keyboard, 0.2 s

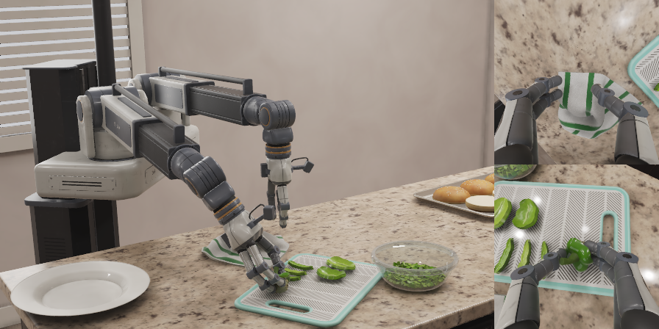R 43 553 1316, 56 80 -21, -36 0 -93, 28, tips 0 -24 145, 12 19 147, -12 24 147. L 62 525 1617, 1 100 1, 16 1 -99, 43, tips 0 31 145, 12 -29 146, -12 -29 146. Camera 1503, -1 24 97, 100 3 0

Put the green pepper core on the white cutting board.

R> f1 z3 thumb 0 -9 2 index 0 6 1 middle 0 9 2 L> a1 f1 s1
